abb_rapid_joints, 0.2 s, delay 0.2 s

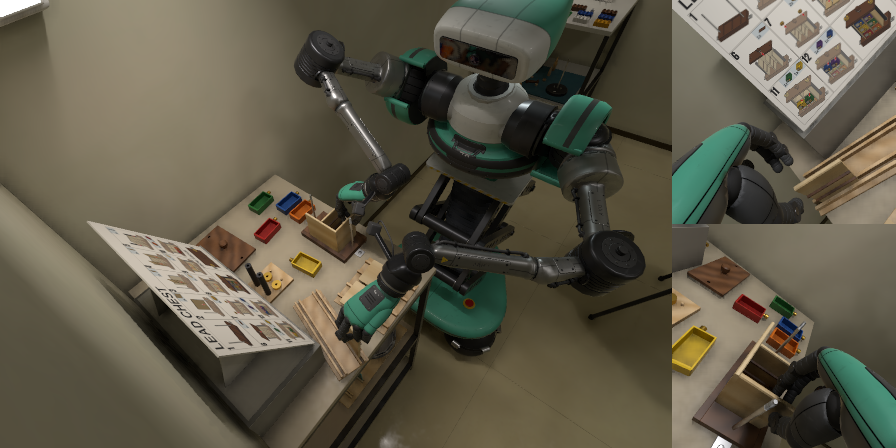R joints 137 25 -126 121 -81 97 -10, 412 -158 902, 7 -4 -100, 6 -100 5, 15, tips 15 32 124, 23 62 126, 6 62 125, -10 40 62, -22 40 56. L joints 94 35 -75 91 57 -67 42, 645 71 950, 9 -4 -100, -96 26 -10, 37, tips 15 -21 124, 24 -72 126, 6 -73 125, -10 -40 66, -21 -39 60. Torso joints 190. Base. Camera 862 297 1672, -41 -48 -78, -67 74 -9
T_ROB_R: MoveAbsJ [137.0,25.3,-126.3,121.0,-80.8,97.3,-10.3], vmax, fine, tool0;
T_ROB_R: g_MoveTo 15.2;
T_ROB_R: Set_thumb [15.0,31.7,124.1];
T_ROB_R: Set_index [23.3,61.9,125.7];
T_ROB_R: Set_middle [5.7,61.7,125.1];
T_ROB_R: Set_ring [-10.0,40.3,61.7];
T_ROB_R: Set_little [-21.5,40.0,56.1];
T_ROB_L: MoveAbsJ [93.5,35.1,-75.1,90.8,56.9,-67.2,42.3], vmax, fine, tool0;
T_ROB_L: g_MoveTo 36.7;
T_ROB_L: Set_thumb [14.9,-20.9,124.0];
T_ROB_L: Set_index [23.9,-72.4,125.5];
T_ROB_L: Set_middle [6.3,-72.7,125.2];
T_ROB_L: Set_ring [-10.2,-40.5,66.4];
T_ROB_L: Set_little [-20.9,-38.7,60.0];
Set_torso [190.0];
Set_base [0.0,0.0,0.0];

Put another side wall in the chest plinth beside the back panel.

T_ROB_R: MoveAbsJ [137.1,25.2,-126.1,121.0,-80.5,97.5,-10.4], vmax, fine, tool0;
T_ROB_R: Set_thumb [15.4,31.9,124.1];
T_ROB_R: Set_index [23.3,62.1,125.7];
T_ROB_R: Set_middle [6.7,61.7,125.1];
T_ROB_R: Set_ring [-9.9,40.2,65.8];
T_ROB_R: Set_little [-21.5,38.7,58.9];
T_ROB_L: g_MoveTo 32.1;
T_ROB_L: Set_thumb [14.9,-23.9,124.0];
T_ROB_L: Set_index [23.9,-67.4,125.5];
T_ROB_L: Set_middle [6.3,-68.6,125.2];
T_ROB_L: Set_ring [-10.3,-40.5,66.4];
T_ROB_L: Set_little [-20.7,-38.7,60.0];
Set_base [0.1,0.0,0.0];
